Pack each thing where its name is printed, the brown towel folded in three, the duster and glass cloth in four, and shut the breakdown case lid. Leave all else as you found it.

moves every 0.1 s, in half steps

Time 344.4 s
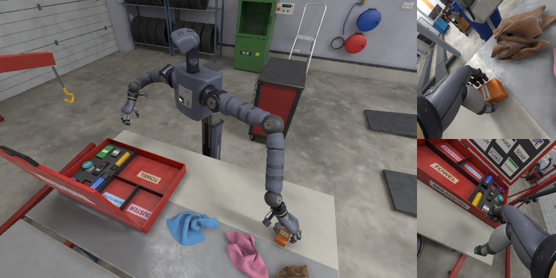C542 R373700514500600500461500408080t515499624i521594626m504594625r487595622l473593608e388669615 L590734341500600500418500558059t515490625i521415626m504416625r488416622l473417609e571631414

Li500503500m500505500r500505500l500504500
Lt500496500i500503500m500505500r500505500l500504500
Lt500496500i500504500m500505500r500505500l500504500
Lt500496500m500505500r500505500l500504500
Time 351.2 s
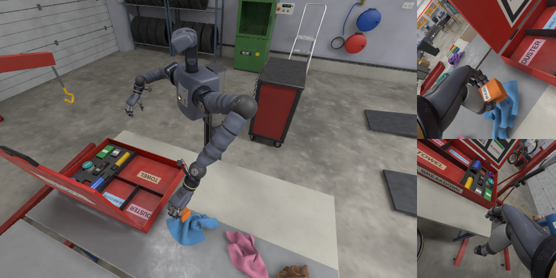C542 R374700541500600500441500419080t515499624i521594626m504594625r487595622l473593608e408669633 L465706359500600500574500567045t515484624i521425625m504424625r487424621l472428609e535600403

B500500430
B500500425
L499498502 B500500422
R502500501 Lt501482497i500511498m500505499r500502500 B500500420
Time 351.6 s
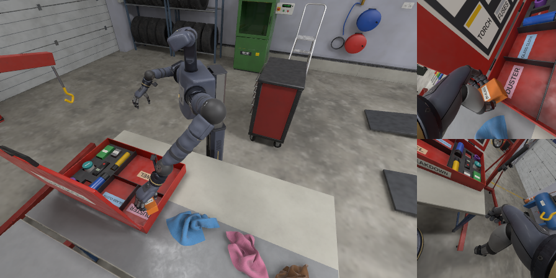C542 R379700566500600500424500435080t515499624i521594626m504594625r487595622l473593608e434669648 L427706369500600500587500549045t515484624i521425625m504424625r487424621l472428609e506600396

B500500419
R502500501 B500500419
B500500421
B500500423
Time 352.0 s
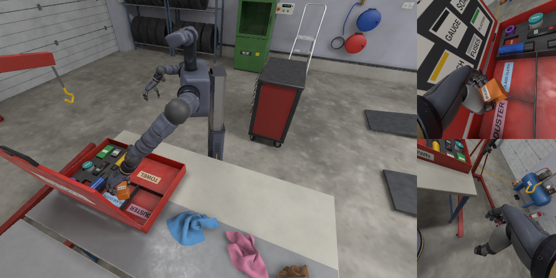C542 R392700591500600500411500455080t515499624i521594626m504594625r487595622l473593608e465669658 L391706389500600500597500526045t515484624i521425625m504424625r487424622l472428609e473600395

B500500426
B500500431
B500500437
L501500498 B500500443
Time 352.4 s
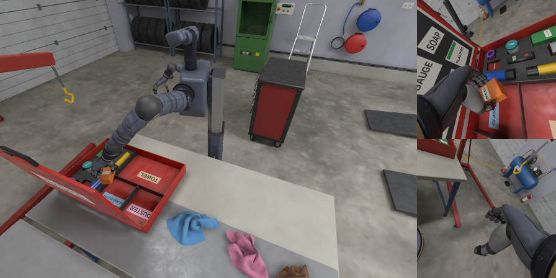C542 R407700610500600500403500474080t515499624i521594626m504594625r487595622l473593608e493669659 L364706411500600500600500506045t515484624i521425625m504424625r487424622l472428609e446600401

B500500450
R498500499 B500500458
B500500467
L501500498 B500500476
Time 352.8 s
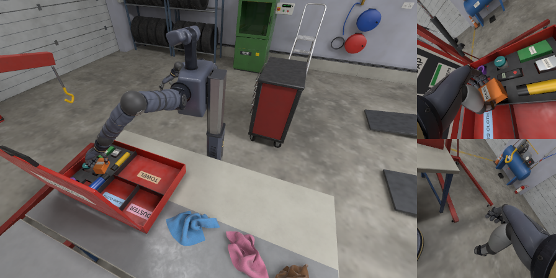C542 R418700618500600500401500486080t515499624i521594626m504594625r487595622l473593608e510669658 L352706427500600500600500494045t515484624i521425625m504424625r487424622l472428609e430600408

B500500485
R500498497 L503500497
hold
hold
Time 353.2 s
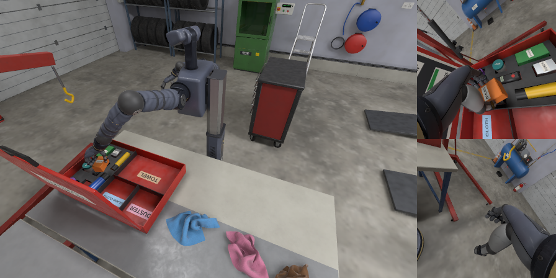C542 R419700619500600500401500488080t515499624i521594626m504594625r487595622l473593608e514669657 L350706429500600500600500492045t515484624i521425625m504424625r487424622l472428609e427600410

hold
L500498500
hold
hold
hold
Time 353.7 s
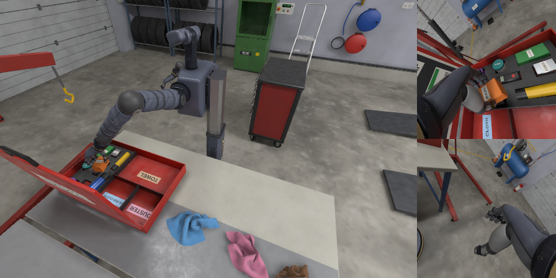C542 R419700619500600500401500488080t515499624i521594626m504594625r487595622l473593608e513669657 L350706428500600500600500492045t515484624i521425625m504424625r487424622l472428609e427600410

L492502494500504500500
L480506486500508500500
L462510477500514500500
L444514468500520500500
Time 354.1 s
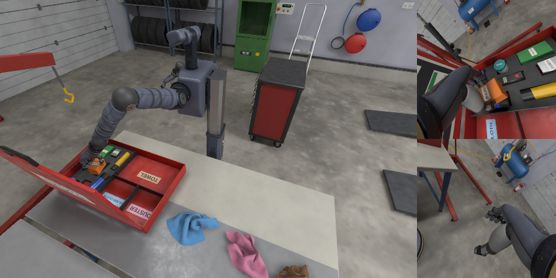C542 R419700619500600500401500488080t515499624i521594626m504594625r487595622l473593608e513669657 L344708424500600500599500484045t515484624i521425625m504424625r487424622l472428609e420598414

L429520458500526500500
L421524454500528503500
L427528457500526503500
L439528458500522500500
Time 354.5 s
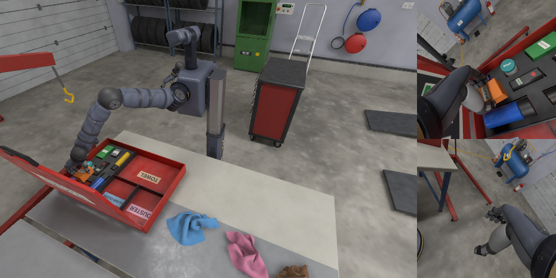C542 R419700619500600500401500488080t515499624i521594626m504594625r487595622l473593608e513669657 L328713416500600500594500465045t515484624i521425625m504424625r487424622l472428609e400605425

L455530466500514500500
L469534478499506502500
L483534486499502502500
L492532494
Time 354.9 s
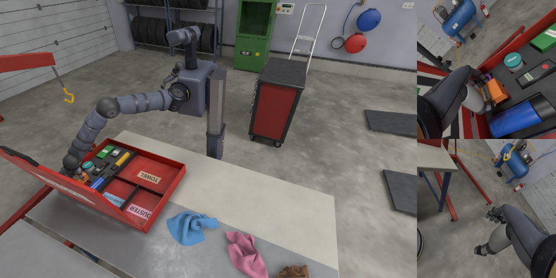C542 R419700619500600500401500488080t515499624i521594626m504594625r487595622l473593608e513669657 L322721411501600500591499460045t515484624i521425625m504424625r487424622l472428609e393618427

L497530497e502528488
L500526500e513524477
L502518501e523524465
L503510500e531520461
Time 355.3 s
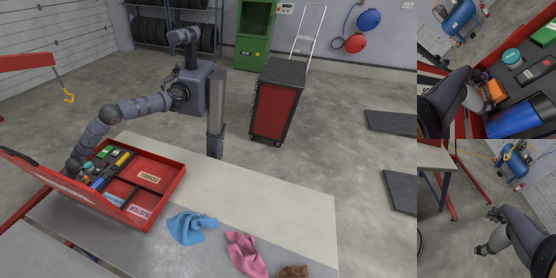C542 R419700619500600500401500488080t515499624i521594626m504594625r487595622l473593608e513669657 L322726411501600500592499460045t515484624i521425625m504424625r487424622l472428609e395624423

Le520512475
L498498499
hold
hold
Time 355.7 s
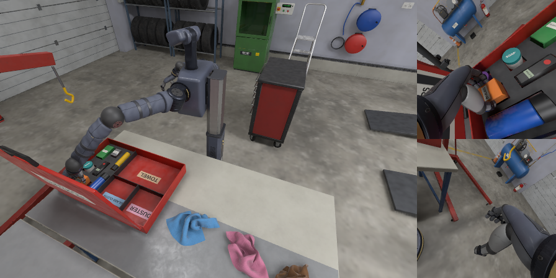C542 R419700619500600500401500488080t515499624i521594626m504594625r487595622l473593608e513669657 L322726411500600500592500460045t515484624i521425625m504424625r487424622l472428609e397625420

hold
hold
hold
hold
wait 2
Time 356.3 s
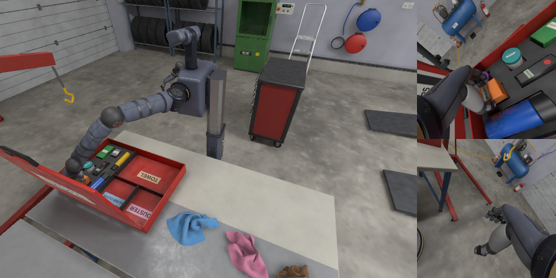C542 R419700619500600500401500488080t515499624i521594626m504594625r487595622l473593608e513669657 L322726411500600500592500460045t515484624i521425625m504424625r487424622l472428609e397625420

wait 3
R500502500 L502502501
R500504500 L502504501
R500506500e500506500 L501504498e503506497
R500506500e500508500 L501506498e504510498
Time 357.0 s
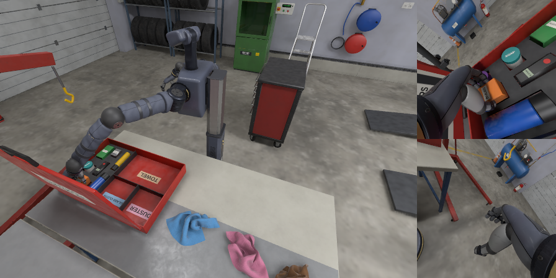C542 R419701619500600500401500488080t515499624i521594626m504594625r487595622l473593608e513669657 L322727411500600500592500460045t515484624i521425625m504424625r487424622l472428609e398626420

R502508501e500510500 L500506500e501508498
R502508501e500508500 L499506502e500508500
R500508500e500508500 L500508500e499508502
R500508500e500508500 L500508500e500508500
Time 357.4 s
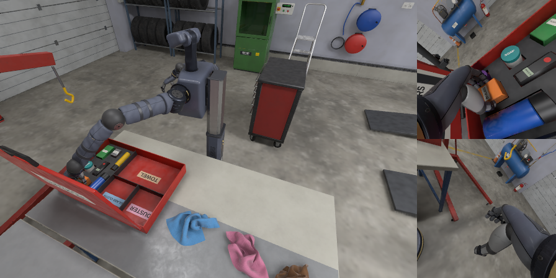C542 R419702619500600500401500488080t515499624i521594626m504594625r487595622l473593608e513671657 L322729411500600500592500460045t515484624i521425625m504424625r487424622l472428609e398628420

R500510500e500510500 L500510500e500510500
R500510500e500510500 L500508500e500510500
R500508500e500508500 L500508500e502510501
R500508500e500508500 L500506500e500508500
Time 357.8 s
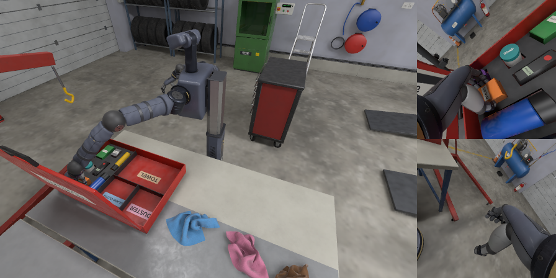C542 R419705619500600500401500488080t515499624i521594626m504594625r487595622l473593608e513673657 L322731411500600500592500460045t515484624i521425625m504424625r487424622l472428609e398630420

R500506500e500508500 L500506500e500506500
R500506500e500506500 L500504500e502506501
Re500504500 L502504501e502506501
R502502501 L502502501e500502500
